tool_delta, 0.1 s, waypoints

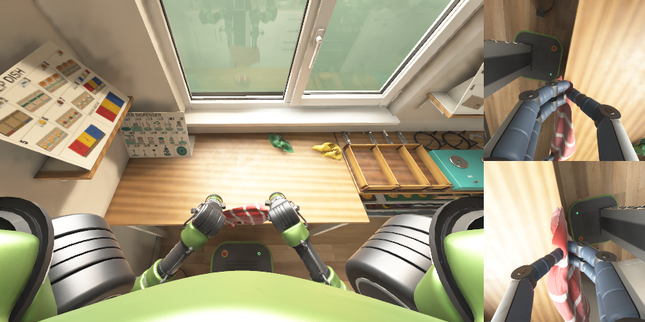R 137 737 188, 0 100 -1, -11 -1 -99, 1, tips 0 -8 145, 12 8 146, -12 11 146. L -102 715 170, 0 100 -1, -10 2 100, 0, tips 0 11 145, 12 -1 145, -12 0 146. Base. Head 0 58. Camera 1708, 0 85 53, 100 0 0

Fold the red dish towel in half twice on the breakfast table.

R504519524500501500499t500529481i500476488m500478489 L502489533500500498500t500473484i500520488m500523487 B500500500 E501500
